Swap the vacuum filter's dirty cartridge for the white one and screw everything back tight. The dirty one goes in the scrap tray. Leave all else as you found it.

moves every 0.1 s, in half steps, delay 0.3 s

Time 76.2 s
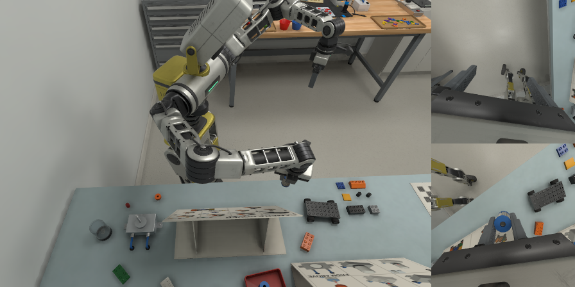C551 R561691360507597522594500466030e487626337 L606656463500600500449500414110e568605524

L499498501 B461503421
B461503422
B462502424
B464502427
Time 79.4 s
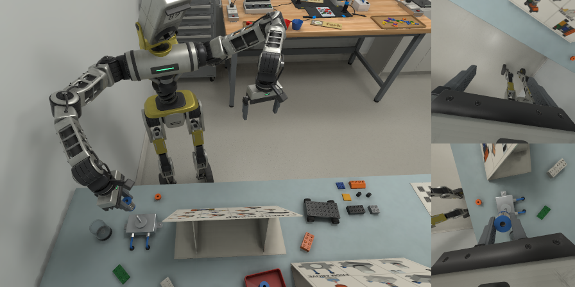C551 R426689337523597502509500400030e377631398 L542656410500600500404500473110e557605481

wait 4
R501500499
R504498499
hold
R500500500
hold
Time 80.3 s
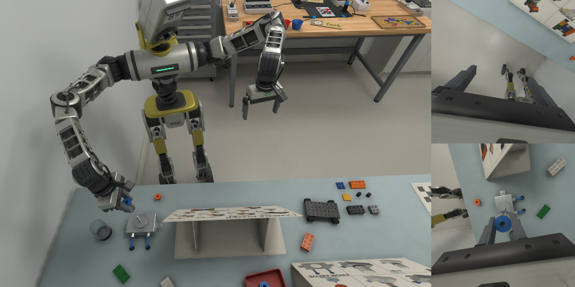C551 R426690336523597502508500400030e378632398 L542656410500600500404500473110e557605481

hold
R500520500
R500540500
R499554501
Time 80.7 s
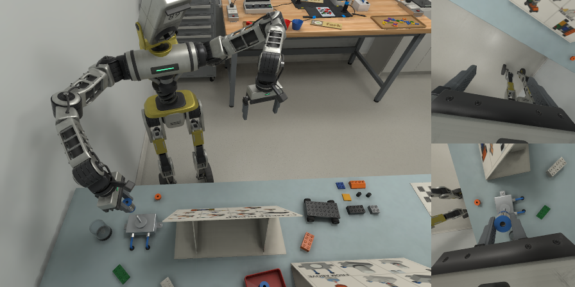C551 R427689336523597502509500400030e378632398 L542656410500600500404500473110e557605481

R499560501
R499550501499502499500
R500534500
R500524500500500500500
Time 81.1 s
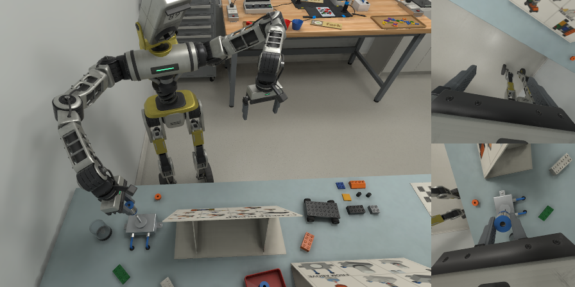C551 R426697336523597502509500400030e378635397 L542656410500600500404500473110e557605481

R500520500
R500512500
hold
hold
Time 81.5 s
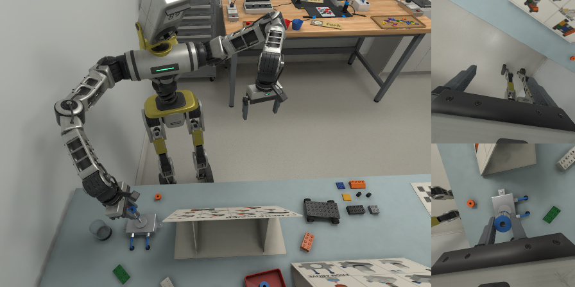C551 R426706337523597502508500400030e377639397 L542656410500600500404500473110e557605481

R500516500
R500536500
R500550500
R499554499
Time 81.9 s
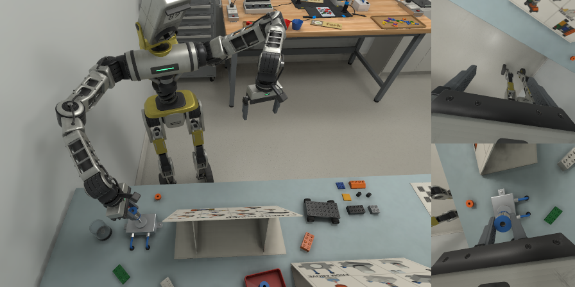C551 R426707337523597502508500400030e378640397 L542656410500600500404500473110e557605481

R499542499
R499526499
R499514499
hold
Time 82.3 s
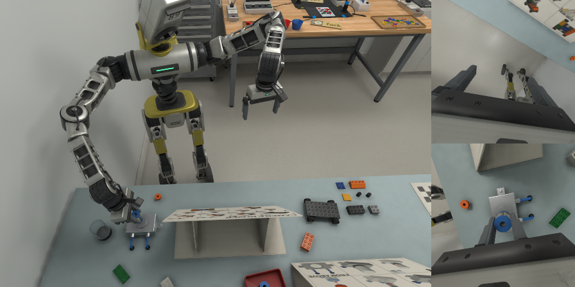C551 R426717337523597502508500400030e379645396 L542656410500600500404500473110e557605481

hold
hold
R499498499500500500524
hold
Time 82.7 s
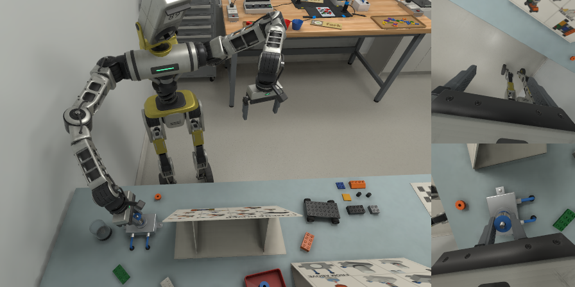C551 R427721337523597502508500400030e380648396 L542656410500600500404500473110e557605481

hold
hold
R501486501
R501464501
R500446500500498500500
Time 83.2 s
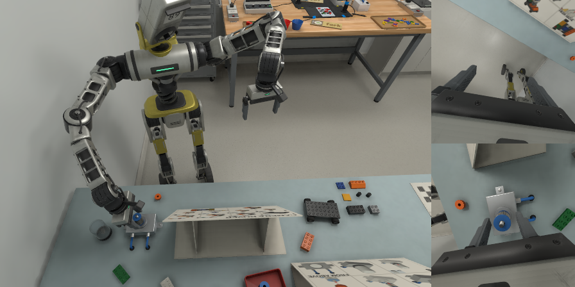C551 R426721336523597502508500400054e380648396 L542656410500600500404500473110e557605481

R500434503499492501500
R507446510496480501500
R516474523493468504500
R525506539490448507500e494484503
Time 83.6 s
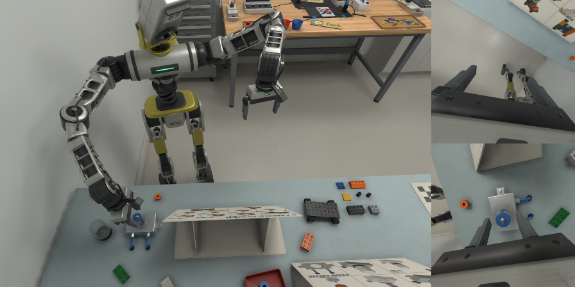C551 R426714336523597502509500400054e379644396 L542656410500600500404500473110e557605481

R530532556487428509500e494490503
R528546569485414514488
R522550577487410515500
R517550577489408515500
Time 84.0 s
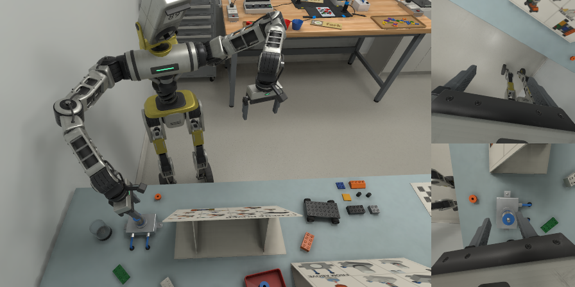C551 R430707341520598502534495406054e376638397 L542656410500600500404500473110e557605481

R514552577492408515500
R513552561495420513500
R508546536498440507500
R502532517500462503500
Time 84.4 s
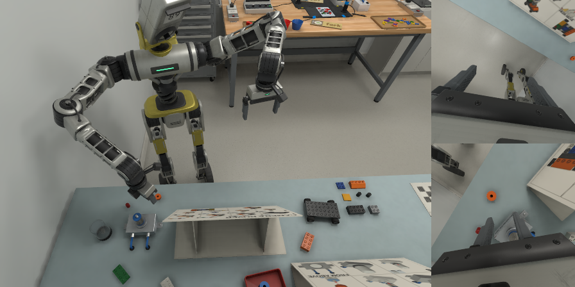C551 R435718358507600501586494450042e376638397 L542656410500600500404500473110e557605481

R500516506499484501500
hold
hold
hold
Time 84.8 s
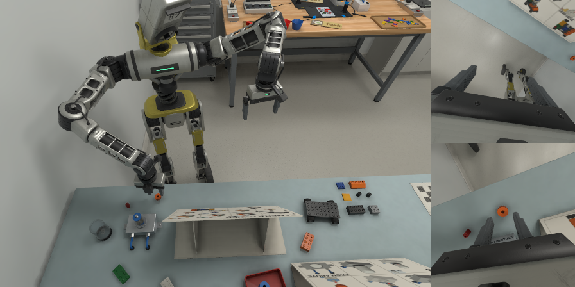C551 R437728367500600500600500495042e378642396 L542656410500600500404500473110e557605481

hold
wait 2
R500514500
R500530500
R499538501
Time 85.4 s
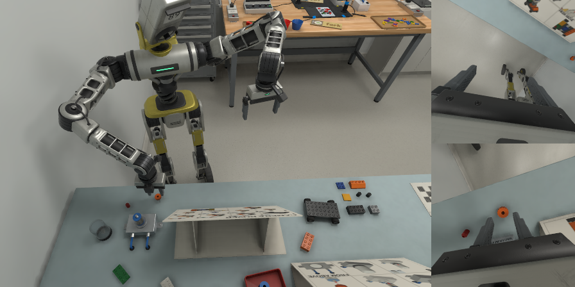C551 R437728367500600500600500497042e378642396 L542656410500600500404500473110e557605481

R499534501
R501526501
R501518499
R500510500
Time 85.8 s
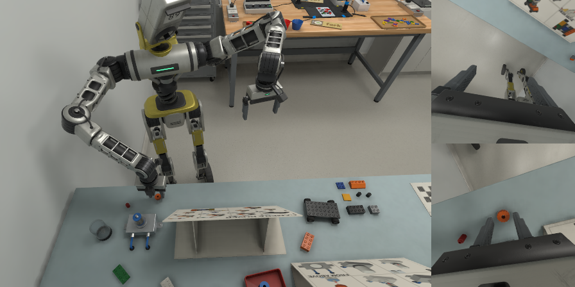C551 R437734367500600500600500497042e379645396 L542656410500600500404500473110e557605481

R500504500
hold
hold
hold
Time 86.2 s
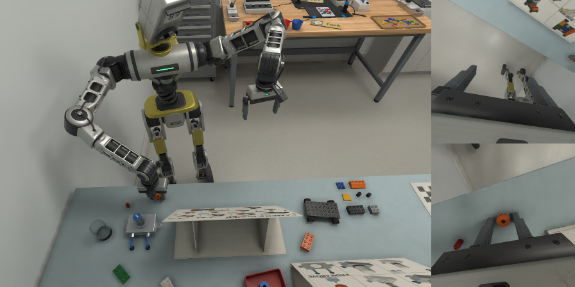C551 R437738367500600500600500497042e380647396 L542656410500600500404500473110e557605481

hold
hold
R500500500500500500471
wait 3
R500492500500498500500
R500476500500494500500
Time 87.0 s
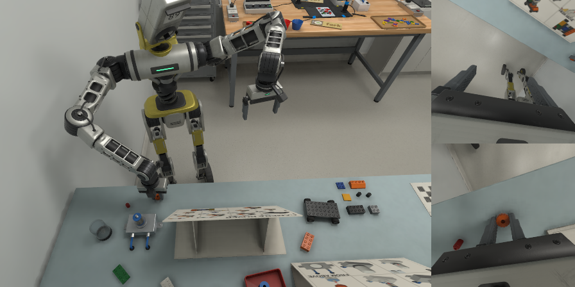C551 R437738367500600500600500497027e381648396 L542656410500600500404500473110e557605481

R499464496500474500500
R496462490501444501500e494478503
R495460483501420501500e496480501
R492460477500408500500e493484501
R490462471500402500500
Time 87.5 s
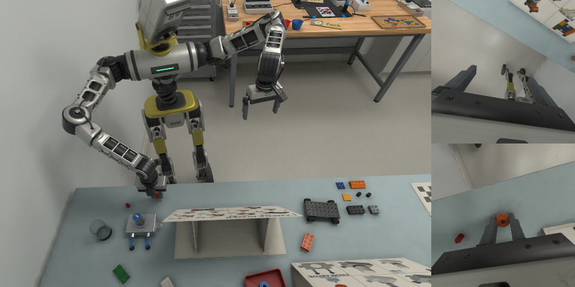C551 R437733367500600499600500506027e379645396 L542656410500600500404500473110e557605481

R487464468500400500500
R489464467500400500500
R490462466499400499500
R489462467499400499500
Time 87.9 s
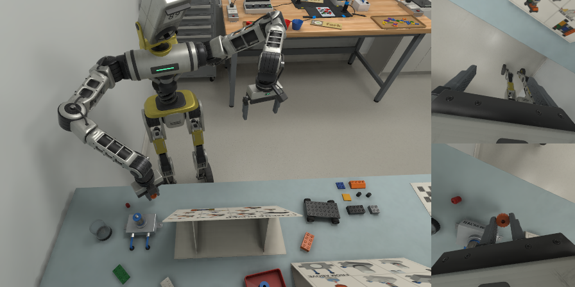C551 R435724362500600500574500567027e378641396 L542655410500600500404500473110e557605481

R489462467500400500500
R490462468500400500500
R491462470500400500500
R488462470499400501500
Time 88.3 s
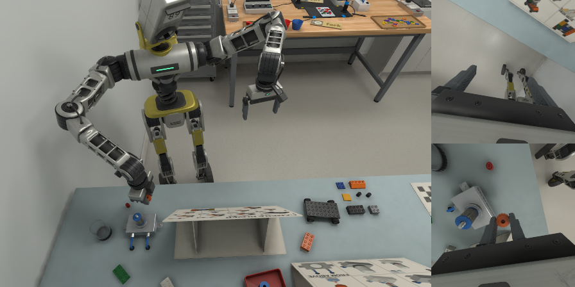C551 R433716355501600500507500600027e377641397 L542656410500600500404500473110e557605481

R488462470499398501500
R487462468500398500500
R487464468500400500500
R487468468500404500500
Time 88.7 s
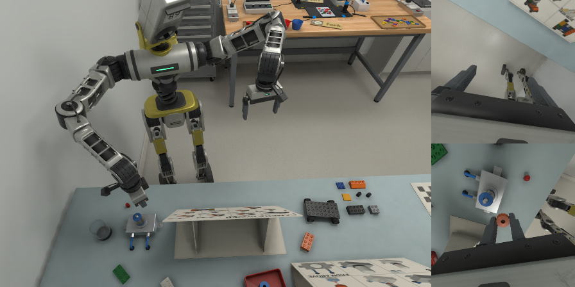C551 R430708348501600500436500577027e378640397 L542656410500600500404500473110e557605481

R484474468499410501500
R487486474499426501500
R494504484500446500500
R496512493500466500500
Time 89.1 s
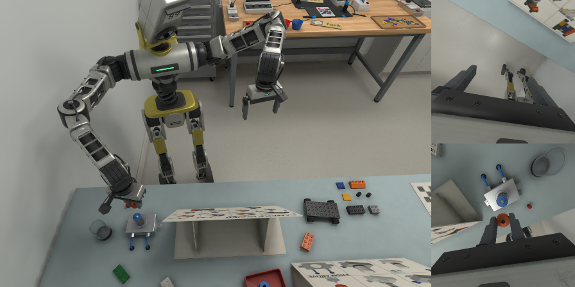C551 R427699341501600501401501512027e382639396 L542656410500600500404500473110e557605481

R497506497500484500500
R500500500
hold
hold
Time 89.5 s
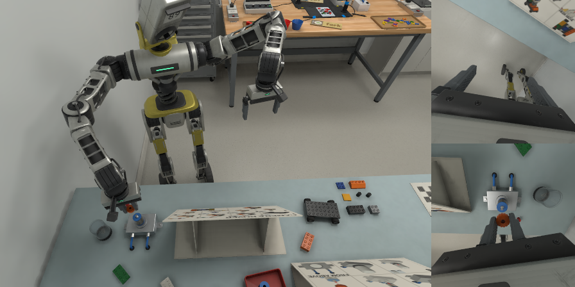C551 R425699337500600501405501469027e384640396 L542656410500600500404500473110e557605481

hold
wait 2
R501522501
R503542500
R503550500
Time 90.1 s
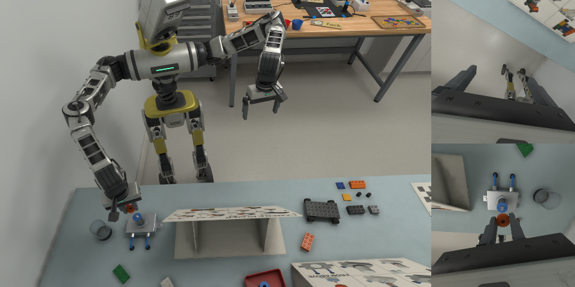C551 R425699337500600501406501467027e384640396 L542656410500600500404500473110e557605481

R503544500
R500536500
R500526500
R500514500
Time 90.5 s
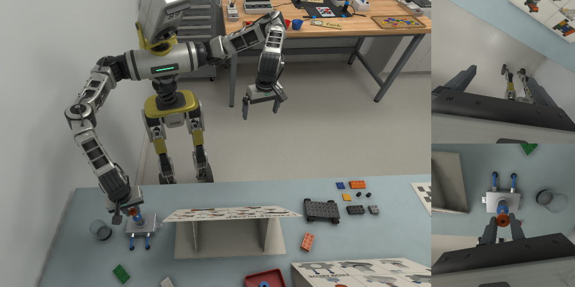C551 R425706337500600501406500467027e385643396 L542656410500600500404500473110e557605481

hold
hold
R500502500
R500504500
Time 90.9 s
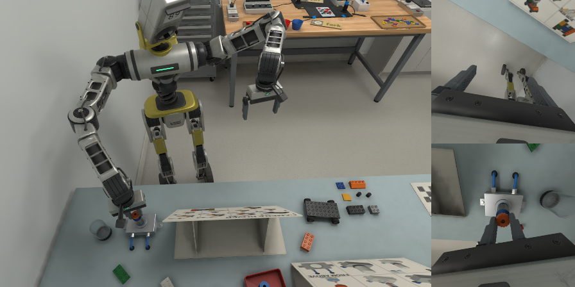C551 R426712337500600501406501467027e386646396 L542656410500600500404500473110e557605481

R500506500
R499504499
R499504499
R499504499500508500500e499496501
R500506500500544500500e500494500
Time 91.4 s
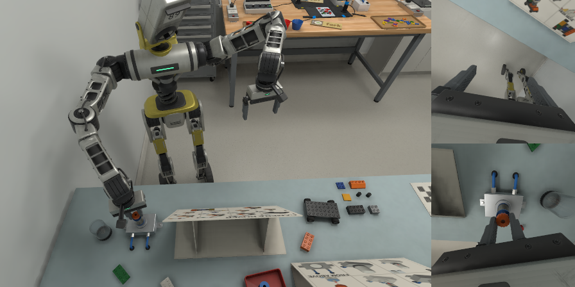C551 R426713337500600501406500467027e386647396 L542656410500600500404500473110e557605481

R500506500500584500500
R501506499500602500500
R500506497500606500500
R500506497499608501500
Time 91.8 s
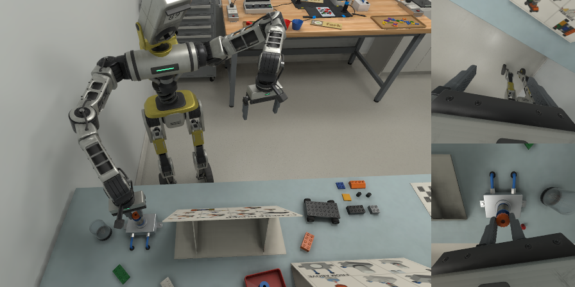C551 R426713337500600501402500481027e386646396 L542656411500600500404500473110e557606481

R500506497500608503500
R500506497500606500500
R500506497500606500500
R499506499501608501500
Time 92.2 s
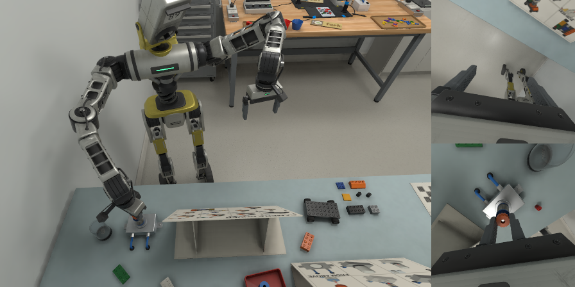C551 R426713337500600500418500557027e387646396 L542656411500600500404500473110e557605481

R499506499501608501500
R499506499501608501500e506494497
R497504497501606501500
R497504497501606501500
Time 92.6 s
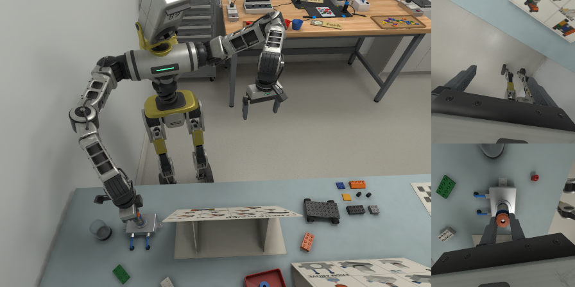C551 R426713337500600500484500599027e387645396 L542656411500600500404500473110e557605481

R497504497500608500500
R497504497500608500500
R497504497501608501500
R497506497501608501500
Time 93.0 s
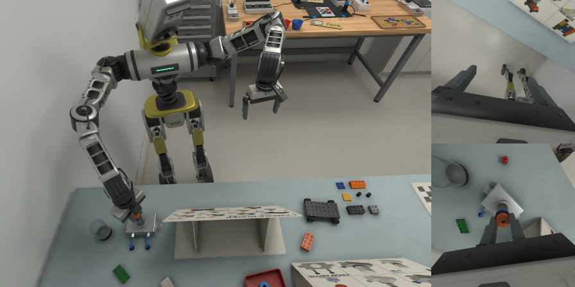C551 R426713337500600501560500580027e388644396 L542656411500600500404500473110e557605481

R497506500499606501500
R497504500499606501500
R497504500501608501500
R497504500501608501500e507490502
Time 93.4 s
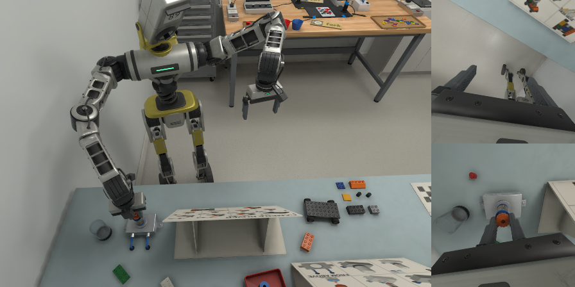C551 R426713336500600501599500511027e388644396 L542656411500600500404500473110e557605481

R497504500501606501500
R497504500501606501500
R499504501501608501500
R499504501501608501500
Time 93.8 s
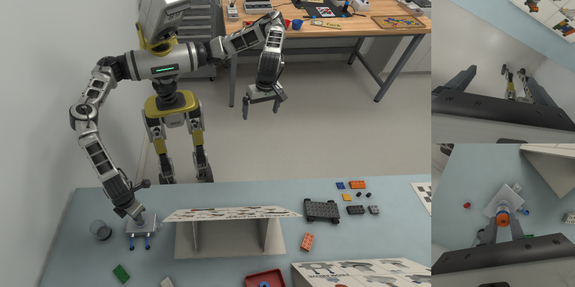C551 R426713336501600500576500435027e388642396 L542656411500600500404500473110e557606481

R499506501501606501500
R499506501501606501500
R499506501501600501500
R499504501503562500500
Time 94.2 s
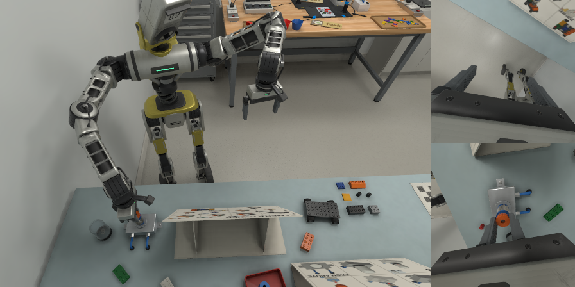C551 R426713337501600500506500400027e388641396 L542656411500600500404500473110e557606481

hold
R497504500500504500500
hold
hold
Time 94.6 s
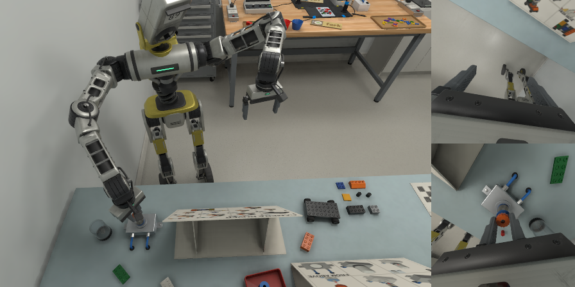C551 R426713337500600500443500418027e388640396 L542656411500600500404500473110e557606481

R500504500500454500524
R500504500500408500500
R500502500500392500500
R500500500500392500500
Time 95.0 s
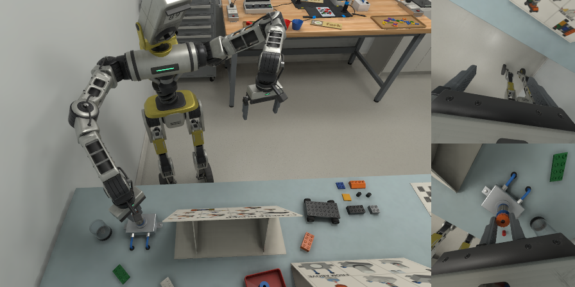C551 R426713337501600500442500419027e388640396 L542656411500600500404500473110e557606481

R500500500500392500500
R500500500500392500500
R500500500500392500500
R500500500500392500500
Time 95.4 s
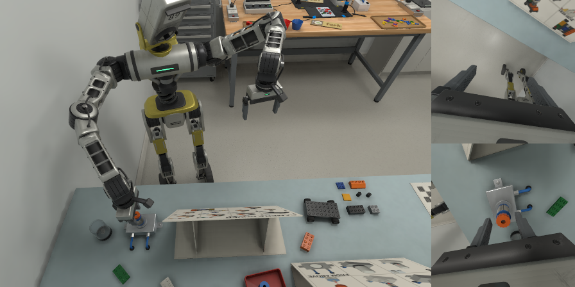C551 R426714337500600500514500401051e388642396 L542656410500600500404500473110e557606481

R500500500500392500500
R500498500500390500500
R500498500500390500500
R501500499501392499500e504500502
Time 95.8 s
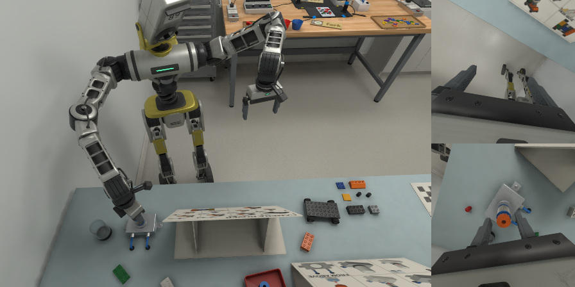C551 R426714337500600501582501443051e387643396 L542656410500600500404500473110e557606481

R501502499501392499500
R501500499499392499500
R500500500499392499500
R500500500500392500500
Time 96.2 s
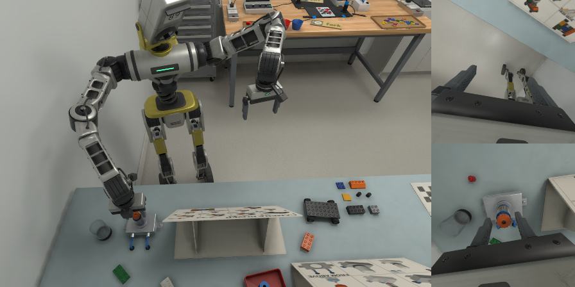C551 R426713337500600501597500523051e387644396 L542656410500600500404500473110e557605481

R500500500500392500500
R500498500500392500500
R500498500500392500500
R500500500501392499500
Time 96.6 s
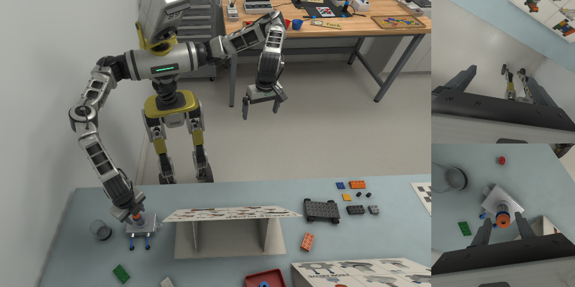C551 R426714337500600500549500587051e387645396 L542656410500600500404500473110e557605481

R500500500501392499500
R500500500499392499500
R500500500499392499500
R500500500500406500463
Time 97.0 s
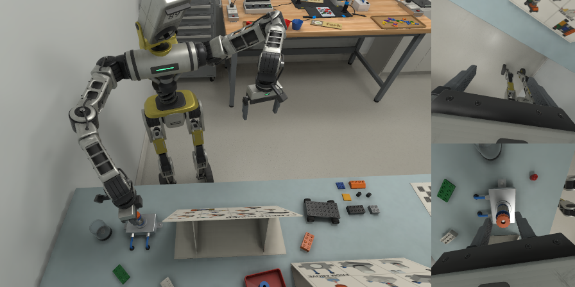C551 R426713337500600500468499595051e387645396 L542656410500600500404500473110e557605481

R500500500500484500500
R500500500500566500500
R499500499501602501500e504490502
R499500499501610501500
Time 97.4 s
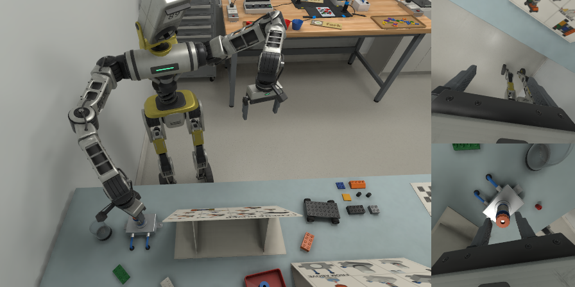C551 R426713337500600500410500545039e386646396 L542656410500600500404500473110e557605481

R500500500500610500500
R500500500500610500500
R500500500501610501500
R500500500501608501500
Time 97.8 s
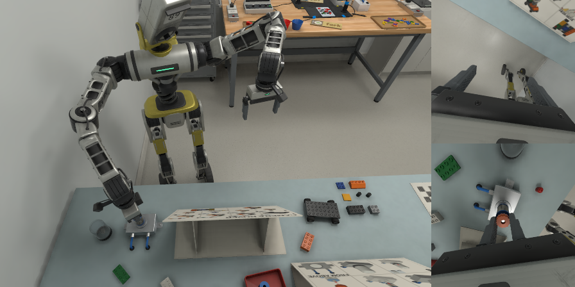C551 R426713337500600500455500590027e387645396 L542656411500600500404500473110e557606481

R499500499501608501500
R499500499501610501500
R499500499501610501500
R499500499501608501500
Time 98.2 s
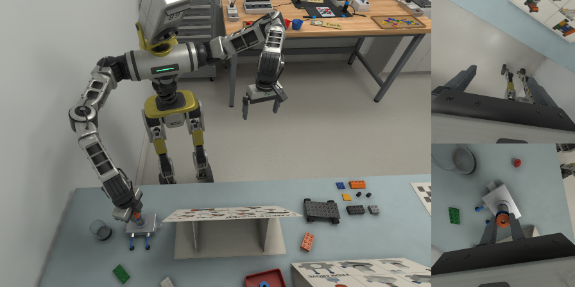C551 R426713337500600500537500593027e387645396 L542656411500600500404500473110e557606481

R499500499500608500500
R500500500500610500500
R500500500500610500500e504490499
R500500500500610500500
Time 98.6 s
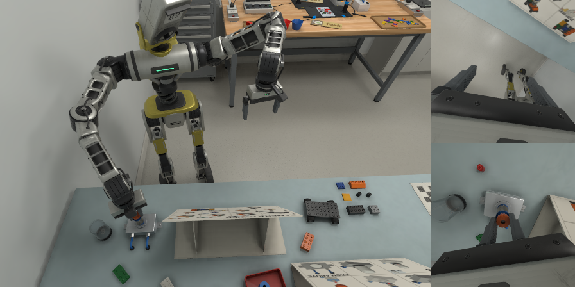C551 R426713337500600501593500536027e387644396 L542656411500600500404500473110e557606481

R500500500501610501500
R500500500501608501500
R500500500501608501500
R500502500501610501500
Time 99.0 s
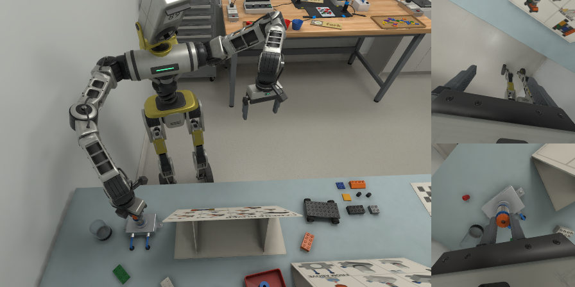C551 R426713337500600501589500454027e387642396 L542656410500600500404500473110e557605481

R500500500501610501500
R500500500501608501500
R500500500501608501500
R500500500501602501500
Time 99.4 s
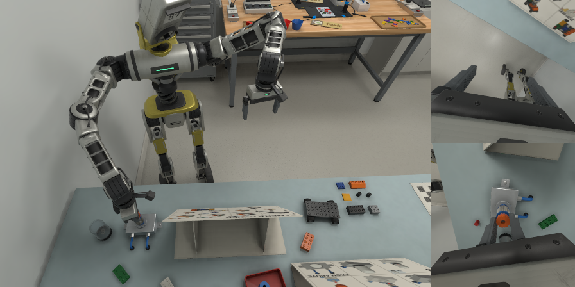C551 R426714337501600500525500403027e388642396 L542656411500600500404500473110e557605481

R500500500501564501500
hold
hold
hold
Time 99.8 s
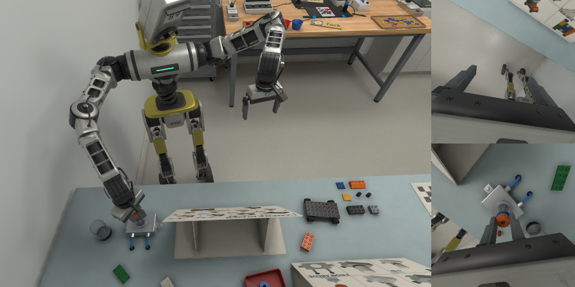C551 R426714337501600500447500415027e388641396 L542656411500600500404500473110e557605481

R500500500500454500524
R500500500501408499500
R499500499501392499500
R497500500500390500500e500498500
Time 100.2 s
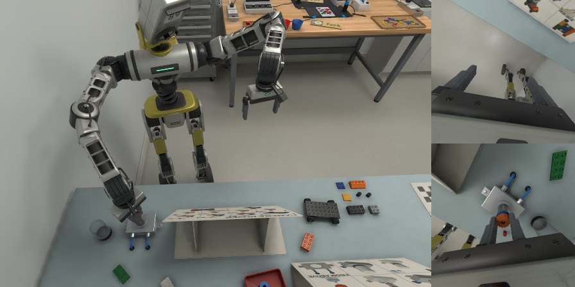C551 R426714337500600500440500420027e389641396 L542656411500600500404500473110e557605481

R499500501500390500500
R501500501500392500500
R500502500500392500500
R500502500500390500500
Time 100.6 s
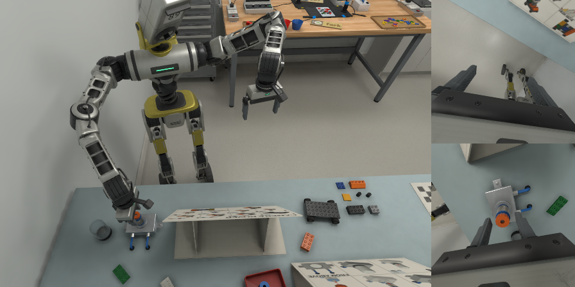C551 R426714336500600501512501401051e388641396 L542656410500600500404500473110e557605481

R500500500499390499500
R500500500499392499500
R499500499500392500500
R500500500500392500500
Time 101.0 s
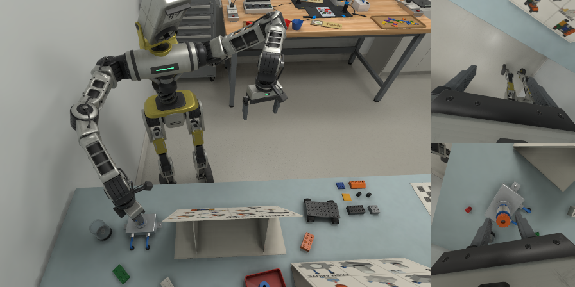C551 R426714337500600501582501442051e388643396 L542656410500600500404500473110e557605481

R501500501501392499500
R500500500500390500500
R501500499500390500500
R499500499500392500500
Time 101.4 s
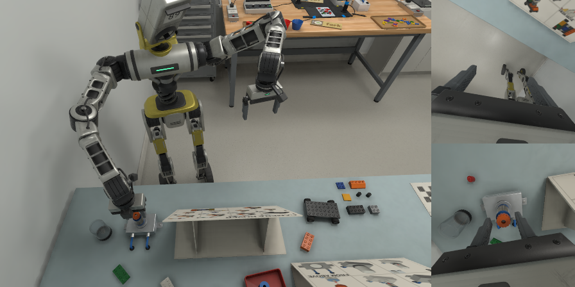C551 R426714337500600500598500521051e387644396 L542656410500600500404500473110e557605481

R500500500500392497500
R500500500500390497500
R500500500500390500500
R500500500500392500500
